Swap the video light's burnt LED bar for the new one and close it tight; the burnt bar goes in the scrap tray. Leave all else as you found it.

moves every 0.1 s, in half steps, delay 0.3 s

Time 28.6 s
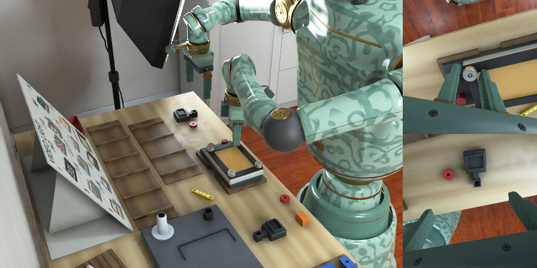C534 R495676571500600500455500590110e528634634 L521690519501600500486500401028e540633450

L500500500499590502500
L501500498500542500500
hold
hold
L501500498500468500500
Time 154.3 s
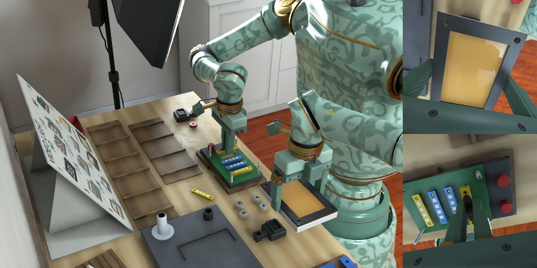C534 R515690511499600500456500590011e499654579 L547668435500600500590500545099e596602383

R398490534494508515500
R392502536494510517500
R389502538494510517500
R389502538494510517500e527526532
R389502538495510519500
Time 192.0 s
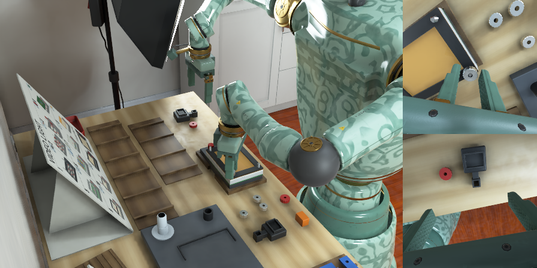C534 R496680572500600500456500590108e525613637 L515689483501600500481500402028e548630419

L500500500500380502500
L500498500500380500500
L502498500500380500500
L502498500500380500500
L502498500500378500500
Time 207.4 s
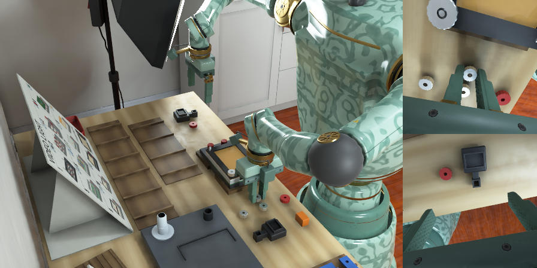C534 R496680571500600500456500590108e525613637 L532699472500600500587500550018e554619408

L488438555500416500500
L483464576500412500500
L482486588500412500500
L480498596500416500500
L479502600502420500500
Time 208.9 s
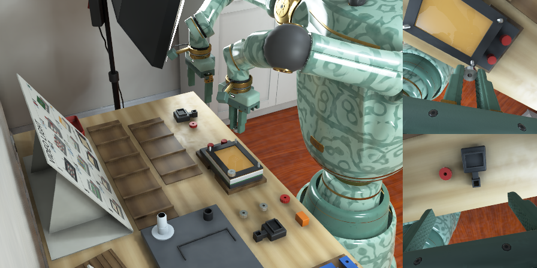C534 R496680572500600500456499590108e525613637 L521679519500600500429500571018e538590458

hold
hold
L500500498
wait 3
L500502500500496500500
L500506500500490500500
L500508500500486500500
L500510500500486500500
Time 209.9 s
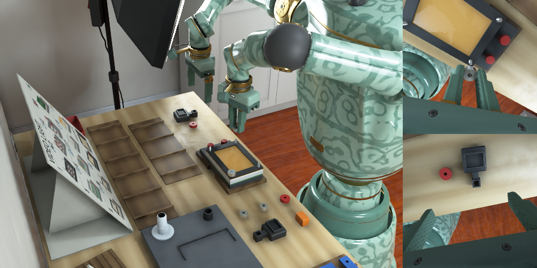C534 R496680572500600500456500590108e525613637 L520679520500600500429500570018e538590458

L500510500500486500500
L500510500500486500500
L500510500500488500500
L502512500500490500500
L502512500500492500500
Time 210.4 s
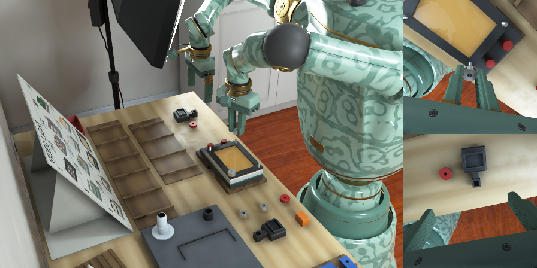C534 R496680572500600500456500590108e525613637 L520682520500600500421500561018e538591460

L500510500
L500510500
L502510500
L502510500
L500510500
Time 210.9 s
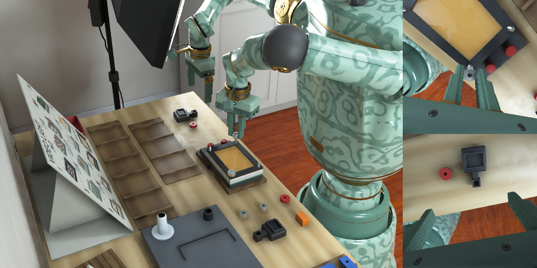C534 R496680572500600500456500590108e525613637 L520685520500600500416500555018e538592461

L500512500
L500510498
L500508498
hold
L500504500
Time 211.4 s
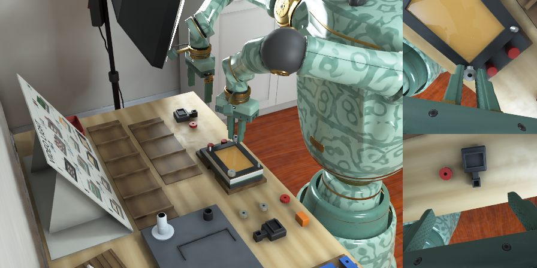C534 R496680572500600500456500590108e525613637 L520688520500600500416500555018e538594462

hold
hold
L500504500500548500500e493534480
L500504500500596500500e489562462
L500502500500616500500
L500502500500618498500
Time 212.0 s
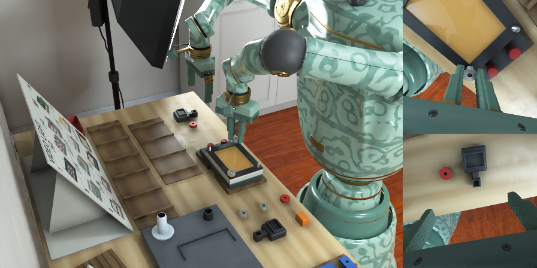C534 R496680572500600500456499590108e525613637 L520688520500600500416500555018e538594462

L500502502500620498500
L500502502500620498500
L500502502500618498500
L500502502500618500500
L500500500500620500500
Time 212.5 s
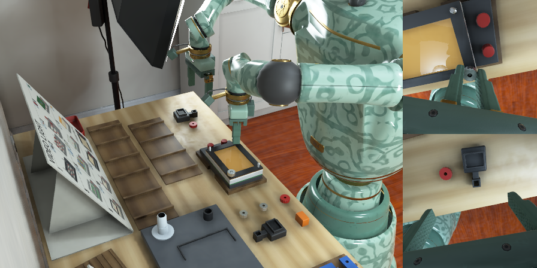C534 R496680572500600500456500590108e525613637 L520689520500600500500500600018e536607454

L500500500500620500500
L500500502500618500500
L500500502500618500500e506542493
L500500502500618500500
L500500502500618498500
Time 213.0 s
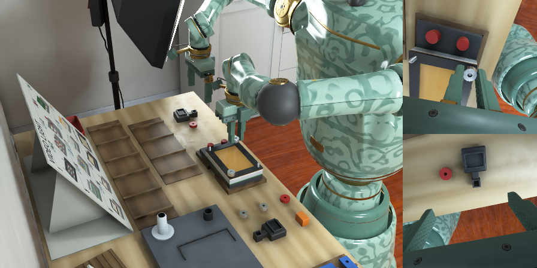C534 R496680572500600500456500590108e525613637 L520689520500600500594500535018e536617451

L500498502500616498500
L500498502500616500500
L500498502500618500500
L500498502500618500500e508536500
L500498502500618500500
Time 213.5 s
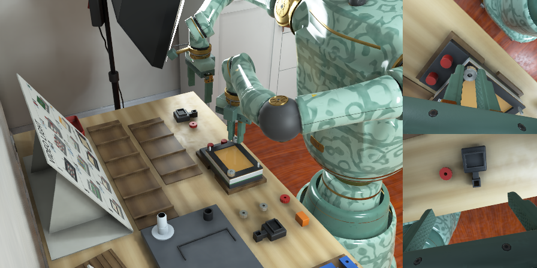C534 R496680571500600500456500590108e525613637 L520689520500600500575500434018e537626450

L500498502500618500500
L500498502500618500500
L498496501500618500500e509532504
L498496501500616500500
L500496502500616500500
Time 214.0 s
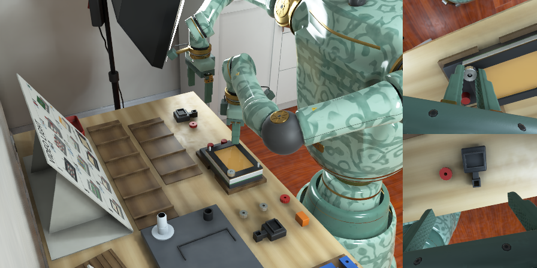C534 R496680571500600500456500590108e525613637 L520689520500600500475500403018e539634450

L500496502500618500500
L500496502500610500500e512530509
L498496501500570500500
hold
hold
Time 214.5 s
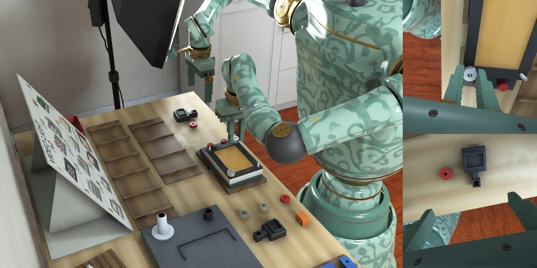C534 R496680572500600500456500590108e525613637 L520689519500600500406500466018e542642451

hold
L500500500500500500500
hold
hold
hold
L500500500500500500500
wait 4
L500498500500500500515
L500498500500500500510
hold
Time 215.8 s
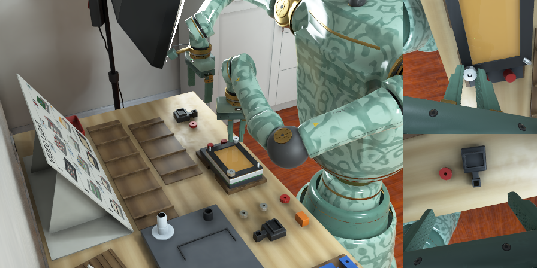C534 R496680572500600500456500590108e525613637 L521689519500600500400500498018e543645452

hold
L500498500500472500500
L500498502500424502500
L500498502501390502500
L500498500502380500500e489474493
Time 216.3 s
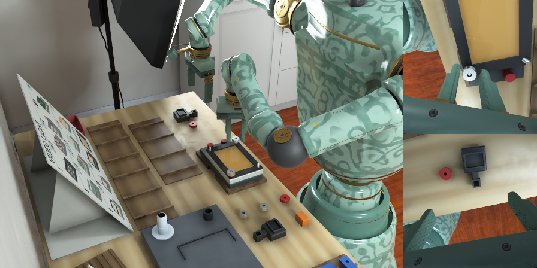C534 R496680572500600500456500590108e525613637 L520689519500600500400500498028e543645452

L500498498502380500500
L502500499500380500500
L502498500500380500500
L502498500502380500500e492472498
L502498500502380500500
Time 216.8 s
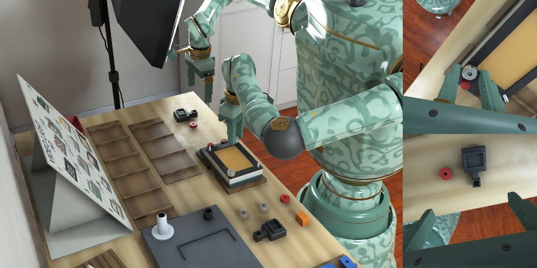C534 R496680572500600500456500590108e525613637 L520689520499600500451500413028e540638451

L500500500500380500500
L500500500500380498500
L502498500500380500500
L502498499500380500500e494472500
L502500500502380500500
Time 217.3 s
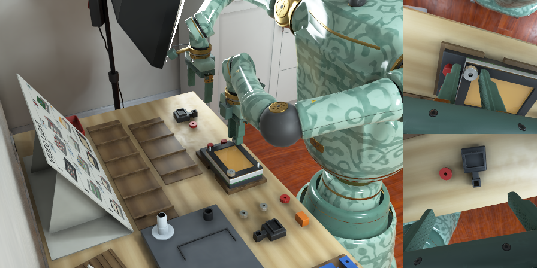C534 R496680572500600500456500590108e525613637 L520689520500600500557500418028e538629450

L500500500500380500500
L500498500500380500500
L502498499500380500500
L502500499500380500500
L502500500500380500500
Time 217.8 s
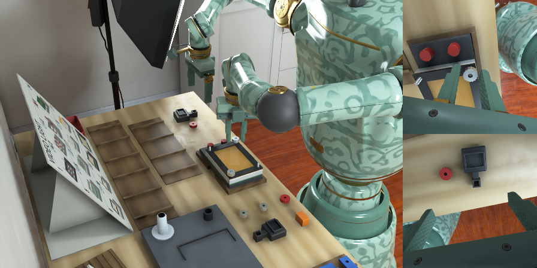C534 R496680572500600500456499590108e525613637 L520689520500600500599500515028e536621451

L500498500502380500500
L500498498500380500500e500468508
L502500499500380500500
L502500500500406500482
L500498500500454500500
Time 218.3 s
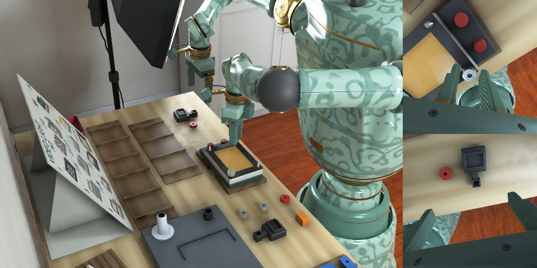C534 R496680572500600500456500590108e525613637 L520689520500600500540500592028e536610453

L500498500
hold
L500498500500526500500
L500498500500574500500
L500498500500608500500
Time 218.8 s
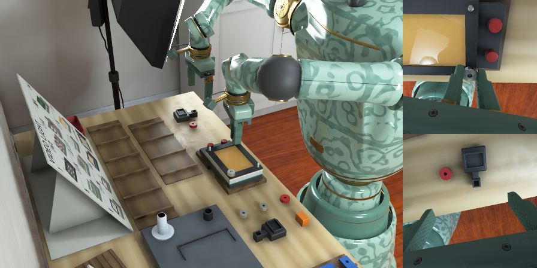C534 R496680572500600500456500590108e525613637 L520689520501600500476500597019e536605455

L500498500500620500500
L500498500500620500500
L500498500500620500500
L500496500500620500500
L500496500500620500500
